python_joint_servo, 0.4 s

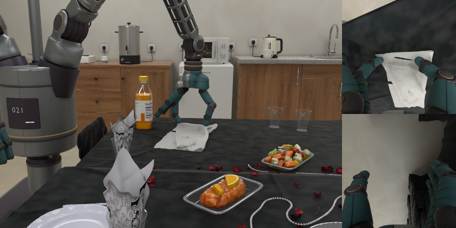R joints -20 63 5 76 -29 53 -48, 742 125 49, 0 0 -100, 0 100 0, 202, tips 0 -119 232, 37 116 235, 0 116 235, -37 116 235. L joints 49 32 -50 115 52 32 118, 40 758 -10, 0 -1 -100, 31 95 -1, 108, tips 0 69 231, 37 -164 207, 0 -67 234, -37 -163 208. Torso joints 25. Camera 1581 775 364, -97 -7 -22, -8 100 0
right.servo_j([-0.344, 1.102, 0.081, 1.327, -0.506, 0.917, -0.833])
right.gripper.move(0.202)
right.move_thumb(0.000, -0.119, 0.232)
right.move_index(0.037, 0.116, 0.235)
right.move_middle(0.000, 0.116, 0.235)
right.move_ring(-0.037, 0.116, 0.235)
left.servo_j([0.863, 0.565, -0.878, 2.013, 0.911, 0.557, 2.065])
left.gripper.move(0.108)
left.move_thumb(0.000, 0.069, 0.231)
left.move_index(0.037, -0.164, 0.207)
left.move_middle(0.000, -0.067, 0.234)
left.move_ring(-0.037, -0.163, 0.208)
torso.move(0.025)

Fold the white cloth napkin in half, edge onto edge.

left.servo_j([0.875, 0.554, -0.861, 2.036, 0.934, 0.531, 2.035])
left.gripper.move(0.107)
left.move_thumb(0.000, 0.071, 0.232)
left.move_middle(0.000, -0.068, 0.235)
left.move_ring(-0.037, -0.164, 0.207)
